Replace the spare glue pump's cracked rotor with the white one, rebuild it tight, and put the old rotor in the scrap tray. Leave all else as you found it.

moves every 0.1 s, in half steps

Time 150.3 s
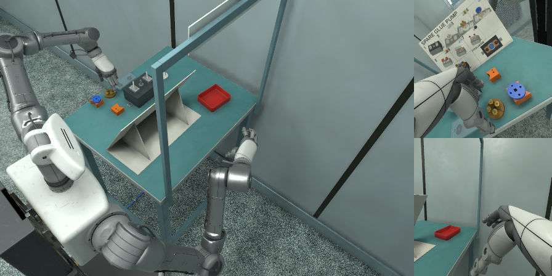C554 R543764443479570568561455565104t509490633i525612635m507613635r489613631e516810341 L397789540500600500421500561068t510503634i520393636m505445608r489457571e329707495

hold
Lm500501489
Lm500501497
L501494498t501496501i500501500
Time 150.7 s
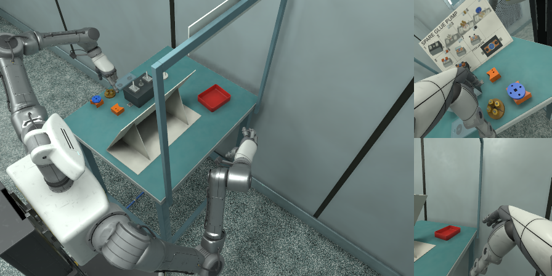C554 R543764443479570568561455565104t509490633i525612635m507613635r489613631e516810341 L397789540500600500421500561074t509510633i517388634m507452581r489457571e329707495

L501462498t501493501i499504501
L502420496t501490501i499507501
L507398499500498500500t502490500i500509501
L517400507500494500500t502490499i500510500
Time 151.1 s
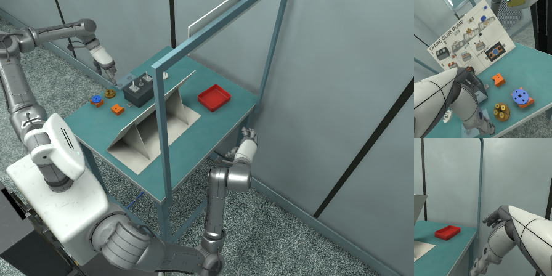C554 R543764443479570568561455565104t509490633i525612635m507613635r489613631e516810341 L398775540500600500420500561058t510499634i516396636m507453580r489457571e327704493

L546432525500486500500t502490496i500510499
L574468543500478500500t502490493i500510495e561492531
L590492552500474500500t502493494i500510493
L594496554500470500500t501496495i500505495
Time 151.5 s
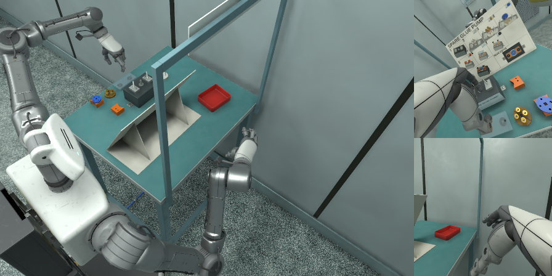C554 R543764443479570568561455565104t509490633i525612635m507613635r489613631e516810341 L411766548500600500413500549038t513486628i516411631m507453580r489457571e337702498

L593498551500470500500t501497496i500504495
L591498550503470499500t500498500i500501500
L592500553503470499500t500495501i501506500m500500498r500500498e587504525
L592500553503472499500t500500499i500502498m500499500r501500500e595504522
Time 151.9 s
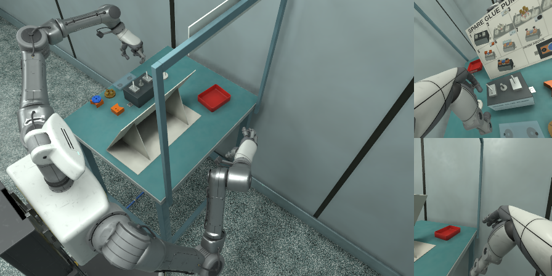C554 R543764443479570568561455565104t509490633i525612635m507613635r489613631e516810341 L431766560500600499404500529032t514482626i516415628m507453580r489457571e354704504

L595498552503472499500t500500501i500501499m500499500r500500501e599510520
L593500551503470499500t500496500i500505499m500500498r500499499e601516516
L588510551503470499500t500500498i500499498m500501500r500500501e605524512
L581524547504474500500t500498499i500502499r500500499e605532508
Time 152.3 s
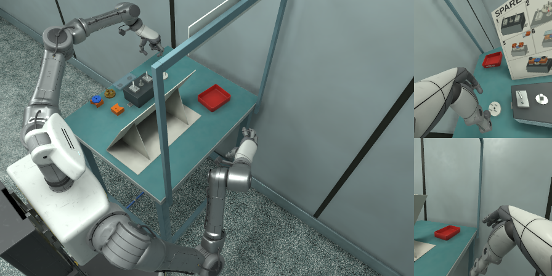C554 R543764443479570568561455565104t509490633i525612635m507613635r489613631e516810341 L448766570500600499401500511028t514480626i517419627m507453579r489456570e375707507

L556554531504482500500t500504499i500496499m500500502r500500501e576542507
L526584512t500502499e537548507
L504598502i500498499e517552507
L498592499e514554508
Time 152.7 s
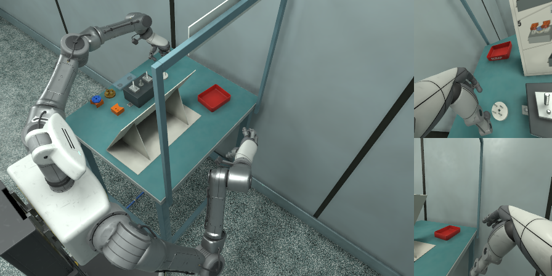C554 R543764443479570568561455565104t509490633i525612635m507613635r489613631e516810341 L458782575499600500400499500032t514482623i517416625m507453580r489456571e384715508

L499560497e511540504
L499522497e509518500
L498500495
hold
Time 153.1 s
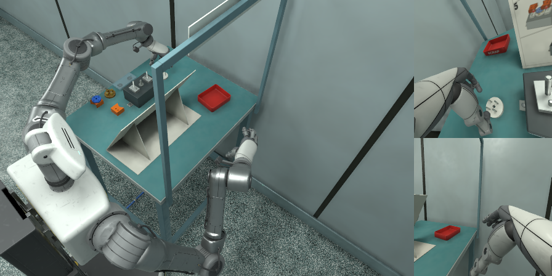C554 R543764443479570568561455565104t509490633i525612635m507613635r489613631e516810341 L458790575500600500400500500032t514483623i517416625m507453580r489456571e385719509

hold
hold
L500526496500502500500
L501552494500504500500
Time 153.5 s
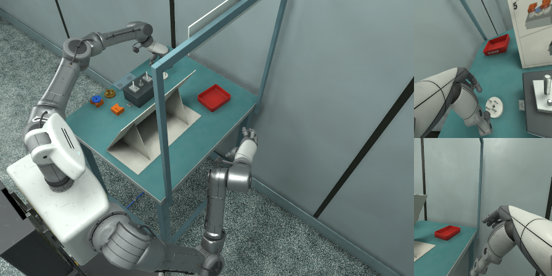C554 R543764443479570568561455565104t509490633i525612635m507613635r489613631e516810341 L458791575500600500400500501032t514483623i517416625m507453580r489456571e385721509

L500554496
L500538496
L497524496
L498516495
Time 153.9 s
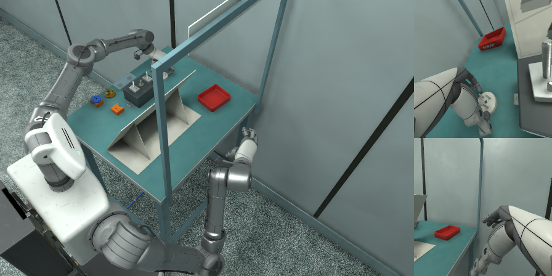C554 R543764443479570568561455565104t509490633i525612635m507613635r489613631e516810341 L458802575500600500400500502032t514483623i517416625m507453580r489456571e386727509

L500508496
hold
hold
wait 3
L498496495
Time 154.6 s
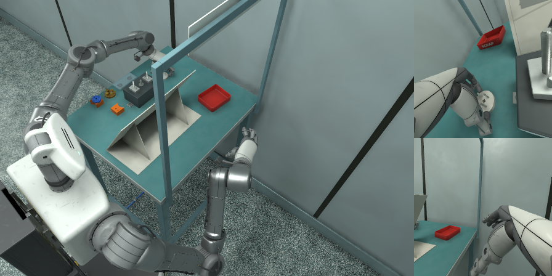C554 R543764443479570568561455565104t509490633i525612635m507613635r489613631e516810341 L458803575500600500400500502032t514483623i517416625m507453580r489456571e387728509

hold
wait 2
Lt501496499i500504499
Lt501495499i500505499
Li500505499
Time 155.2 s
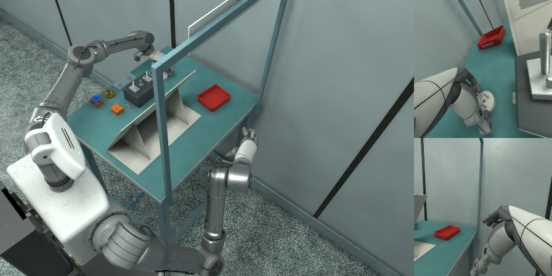C554 R543764443479570568561455565104t509490633i525612635m507613635r489613631e516810341 L458803575500600500400500502028t515480623i516418624m507453580r489456571e386727509

Lt500499501i500501500
Lt500496500i501504499m500500498r500500498
Lt500494498i501506498m500500496r500500497
Lt500493498i501507498r500500497
Lt501492498m500500497r500500497
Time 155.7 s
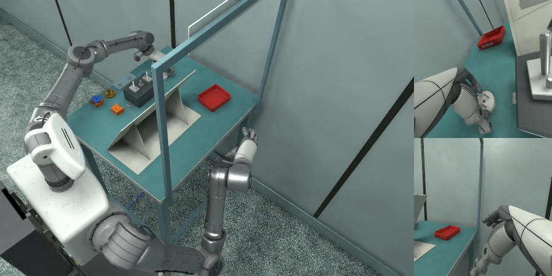C554 R543764443479570568561455565104t509490633i525612635m507613635r489613631e516810341 L458803575500600500400500502028t515480622i517420623m507453577r489456568e386727509

Lt501491498i501509498m500500497r500500497
Lt501490498m500500497r500500497
Lt501489498i502510498m500500497r500499497
Lt501488498i502511497m500500497
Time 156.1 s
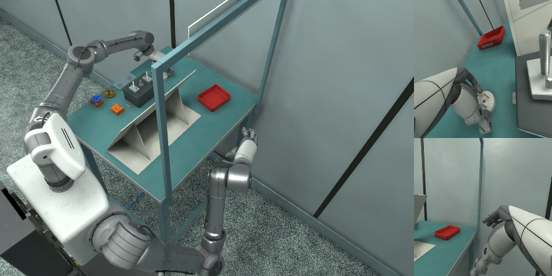C554 R543764443479570568561455565104t509490633i525612635m507613635r489613631e516810341 L458803575500600500400500502028t515480622i517419623m507453573r489456564e386727509

Lt501487498i502512497r500499498
Lt501487497i501513496m500499498r500499498
Lt501486497i501514496m500499498
Lt501485497i502515496m500499498
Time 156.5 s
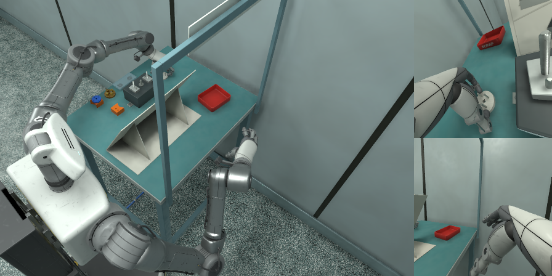C554 R543764443479570568561455565104t509490633i525612635m507613635r489613631e516810341 L458803575500600500400500502028t515480623i517419623m507452570r489454562e386727509

Lt501484496i502516495r500499499
L500484496t501484496m500500499
L500462496t501484496m500500499r500499499e507482499
L498432495500502500500t501484496r500500499e501464494
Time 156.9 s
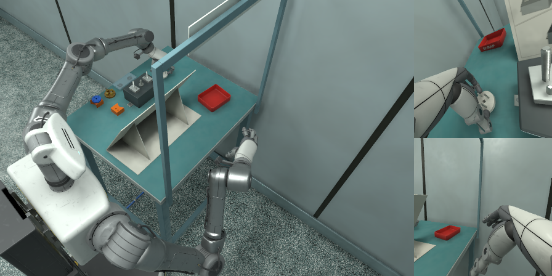C554 R543764443479570568561455565104t509490633i525612635m507613635r489613631e516810341 L458798575500600500400500502028t515480623i517420623m507452569r489453561e386725509

L496406491t501484496m500500499e496454498
L489394478500510500500t501484496e481446494
L476396460500522500500t501484496e464446491
L466410445500530500500t501484496e454454493
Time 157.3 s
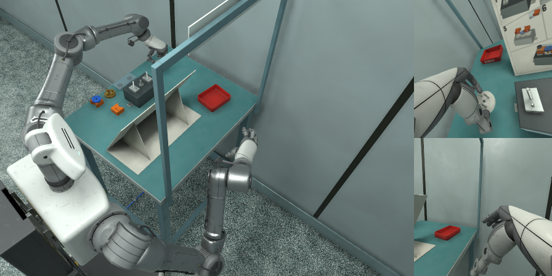C554 R543764443479570568561455565104t509490633i525612635m507613635r489613631e516810341 L455777569500600501401500513028t515480623i517420623m507452568r489454560e379713508

L461428438498534499500t501484496e454464493
L460448435498538499500t501484496e458474493
L461468433497538501500t501484496
L461482433497538501500t501484496
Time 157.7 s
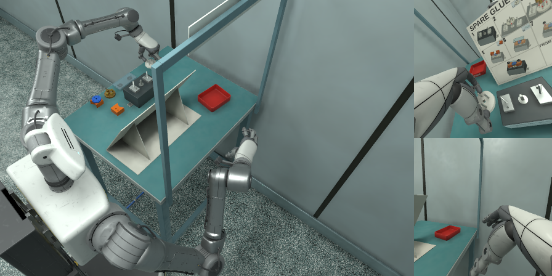C554 R543764443479570568561455565104t509490633i525612635m507613635r489613631e516810341 L446768556500600501408500539028t515480623i517420623m507452568r489454560e366706506

L461486433497538501500t501484496
L461490433497538501500t501484496
L462496431497538501500t501484496e474492493
L469518444499532502500t501484496e484498496
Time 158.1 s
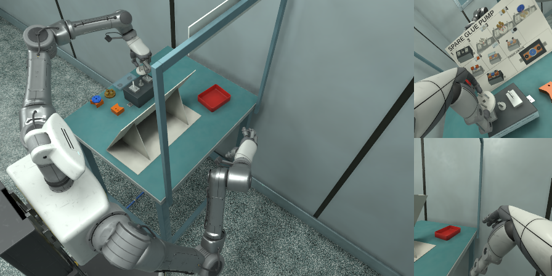C554 R543764443479570568561455565104t509490633i525612635m507613635r489613631e516810341 L438767543501600501422500562028t515480623i517420623m507452568r489454560e357704505

L482548467499520502500t501484496
L493554484t501484496
L497530494t501484496
Lt501484496
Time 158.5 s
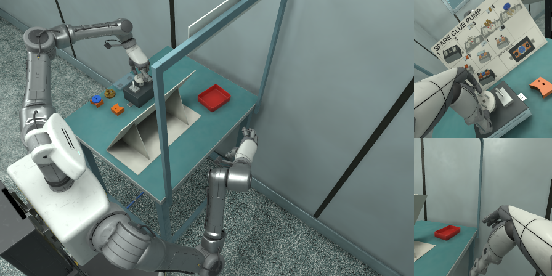C554 R543764443479570568561455565104t509490633i525612635m507613635r489613631e516810341 L436776541500600500425500567028t515480623i517420623m507452568r489454560e355707505

Lt501484496
L500496496t501484496
Lt501484496
Lt501484496
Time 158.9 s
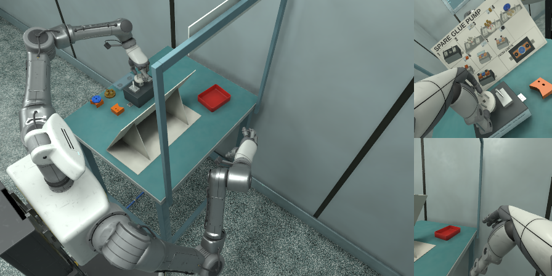C554 R543764443479570568561455565104t509490633i525612635m507613635r489613631e516810341 L436775540500600500425500567028t515480623i517420623m507452568r489454560e355707505

Lt501484496
Lt501484496
L499498497t501484496
L499502497t501484496
L501506498t501484496
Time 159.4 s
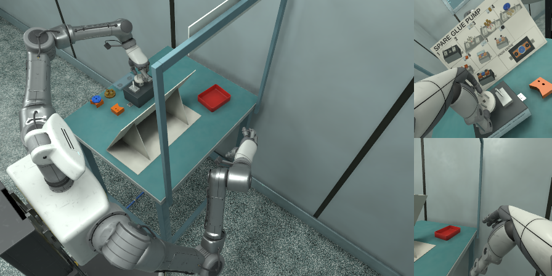C554 R543764443479570568561455565104t509490633i525612635m507613635r489613631e516810341 L436776540500600500425500567028t515480623i517420623m507452568r489454560e355707505

L501508498t501484496
L499508497t501484496
L499508497t501484496
L499508497t501484496
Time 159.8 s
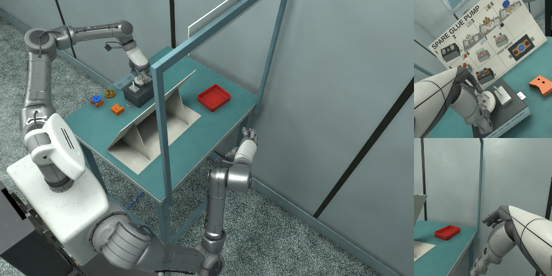C554 R543764443479570568561455565104t509490633i525612635m507613635r489613631e516810341 L436779541500600500425500567028t515480623i517420623m507452568r489454560e356708505

L499508497t501484496
L499510497t501484496
L499510497t501484496
L499508497t501484496
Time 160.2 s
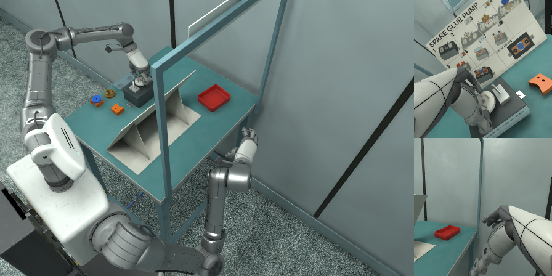C554 R543764443479570568561455565104t509490633i525612635m507613635r489613631e516810341 L436781541500600500425500567028t515480623i517419623m507452568r489454560e356709506

L499508497t501484496
L499508497t501484496
L499508497t501484496
L499510497t501484496
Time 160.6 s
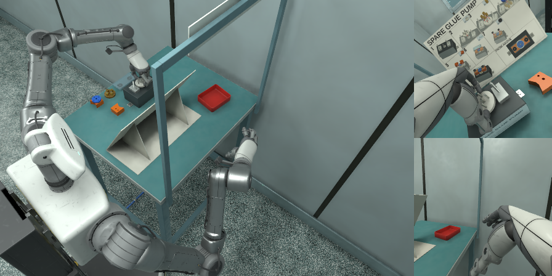C554 R543764443479570568561455565104t509490633i525612635m507613635r489613631e516810341 L436783541500600500425500567028t515480623i517420623m507452568r489454560e356710506

L499508497t501484496
Lt501484496
Lt501484496
Lt501484496
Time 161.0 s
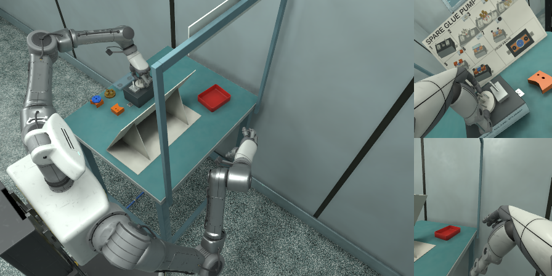C554 R543764443479570568561455565104t509490633i525612635m507613635r489613631e516810341 L436784541500600500425500567028t515480623i517419623m507452568r489454560e356711506

Lt501484496
Lt501484496
Lt501484496
Lt501484496
Lt501484496
Lt501484496
L501498498t501484496
Lt501484496
L499498497t501484496
Lt501484496
